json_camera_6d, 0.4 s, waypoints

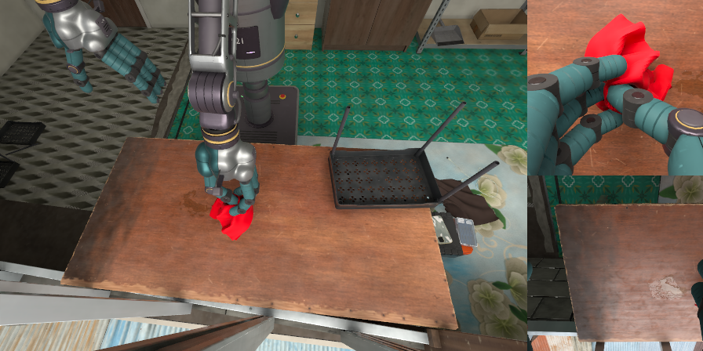R -445 -277 747, 5 48 87, 99 6 -10, 202, tips 0 -119 232, 37 116 235, 0 116 235, -37 116 235. L -86 73 729, 4 68 73, -100 -3 8, 0, tips 0 5 229, 37 1 231, 0 -21 239, -37 0 231. Camera 803, -5 -48 -88
{"right": {"position": [-0.445, -0.277, 0.747], "rotation": [0.103, -0.873, 0.477, 0.993, 0.065, -0.096], "gripper": 0.202, "thumb": [0.000, -0.119, 0.232], "index": [0.037, 0.116, 0.235], "middle": [0.000, 0.116, 0.235], "ring": [-0.037, 0.116, 0.235]}, "left": {"position": [-0.086, 0.073, 0.729], "rotation": [-0.076, 0.731, -0.678, -0.996, -0.028, 0.081], "gripper": 0.000, "thumb": [0.000, 0.005, 0.229], "index": [0.037, 0.001, 0.231], "middle": [0.000, -0.021, 0.239], "ring": [-0.037, 0.000, 0.231]}}

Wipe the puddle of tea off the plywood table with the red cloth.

{"right": {"position": [-0.446, -0.276, 0.747], "rotation": [0.103, -0.873, 0.477, 0.993, 0.065, -0.096], "gripper": 0.202, "thumb": [0.000, -0.119, 0.232], "index": [0.037, 0.116, 0.235], "middle": [0.000, 0.116, 0.235], "ring": [-0.037, 0.116, 0.235]}, "left": {"position": [-0.029, 0.038, 0.702], "rotation": [-0.040, 0.813, -0.581, -0.997, 0.002, 0.072], "gripper": 0.000, "thumb": [0.000, -0.013, 0.219], "index": [0.037, 0.005, 0.229], "middle": [0.000, 0.005, 0.228], "ring": [-0.037, 0.003, 0.229]}}
